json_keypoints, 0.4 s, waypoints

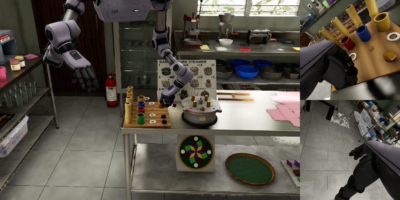R 481 -310 413, 0 0 -100, 82 57 0, 96, tips 15 -12 123, 26 105 124, 5 106 125, -16 106 122, -40 102 103. L 171 220 83, 0 0 -100, 17 98 0, 23, tips 15 -28 124, 22 -67 125, 5 -66 125, -12 -43 56, -28 -40 51. Base. Camera 1492 -438 806, -84 34 -43, 38 93 0
{"right": {"points": [480.7, -310.8, 533.4, 433.0, -343.6, 413.4, 528.2, -277.3, 413.5], "thumb": [15.0, -12.0, 123.1], "index": [25.9, 105.5, 124.4], "middle": [5.0, 106.2, 125.3], "ring": [-16.1, 106.2, 121.7], "little": [-39.7, 102.0, 103.2]}, "left": {"points": [170.9, 219.9, 203.2, 174.2, 241.2, 83.2, 166.8, 198.8, 83.2], "thumb": [15.1, -28.5, 123.9], "index": [22.2, -66.9, 125.3], "middle": [5.0, -66.0, 125.0], "ring": [-11.8, -42.8, 55.9], "little": [-27.7, -40.0, 50.6]}, "base": [0.0, 0.0, 0.000]}

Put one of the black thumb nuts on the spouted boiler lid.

{"right": {"points": [480.4, -310.5, 533.6, 432.6, -342.8, 413.4, 528.4, -277.3, 413.8], "thumb": [15.0, -11.9, 123.1], "index": [25.9, 105.4, 124.4], "ring": [-16.1, 106.2, 121.8]}, "left": {"points": [170.3, 219.5, 203.9, 172.5, 233.1, 83.9, 167.9, 205.9, 83.9], "thumb": [15.2, -36.5, 121.9], "index": [22.2, -61.4, 124.0], "middle": [5.0, -62.8, 123.8], "ring": [-11.7, -42.9, 55.9], "little": [-27.5, -40.1, 50.5]}, "base": [-15.9, 30.6, -0.190]}
